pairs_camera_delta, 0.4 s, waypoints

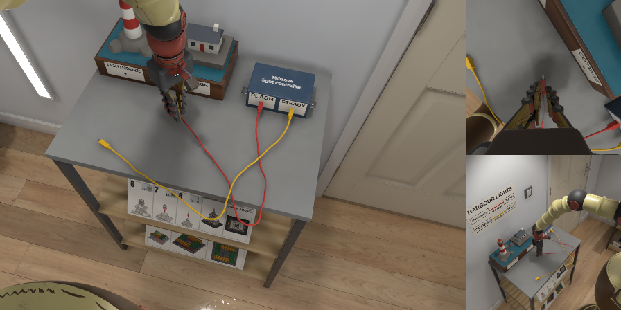R -142 -115 922, -4 52 85, 74 -56 37, 11. Base. Camera 789, 3 -52 -85

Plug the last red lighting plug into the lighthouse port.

position x=-80 y=-34 z=+8 rotation rx=-0.9 ry=+13.3 rz=+21.6 grip=-11
